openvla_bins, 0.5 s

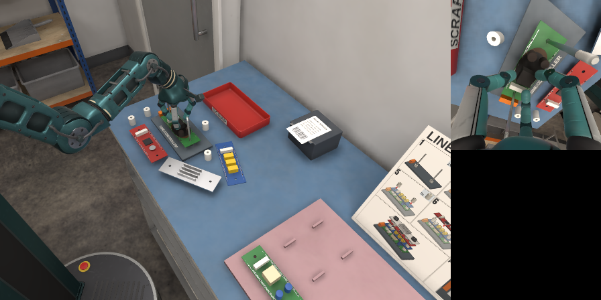R -154 -100 1080, 0 67 74, -84 41 -37, 39, tips 0 -28 153, 24 14 153, -24 14 152. Base. Camera 790, -1 -67 -74

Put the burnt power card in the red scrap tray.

128 132 132 128 128 128 64 128 130 128 128 128 127 130 127 128 128 128 128
